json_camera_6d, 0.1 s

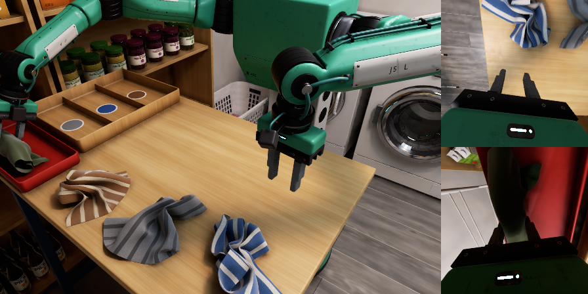R -581 -12 888, -29 93 24, 55 -4 84, 42. L 121 59 621, 1 81 59, -73 -40 56, 40. Base. Camera 551, -1 -81 -58
{"right": {"position": [-0.581, -0.012, 0.888], "rotation": [-0.784, -0.376, 0.494, 0.547, -0.044, 0.836], "gripper": 0.042}, "left": {"position": [0.121, 0.059, 0.621], "rotation": [-0.686, 0.437, -0.582, -0.728, -0.397, 0.560], "gripper": 0.040}, "base": [0.000, 0.000, 0.000]}

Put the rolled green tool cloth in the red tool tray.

{"right": {"position": [-0.578, -0.013, 0.891], "rotation": [-0.784, -0.375, 0.494, 0.547, -0.043, 0.836], "gripper": 0.038}, "left": {"position": [0.121, 0.059, 0.621], "rotation": [-0.686, 0.437, -0.582, -0.728, -0.397, 0.559], "gripper": 0.040}, "base": [0.000, 0.000, 0.000]}
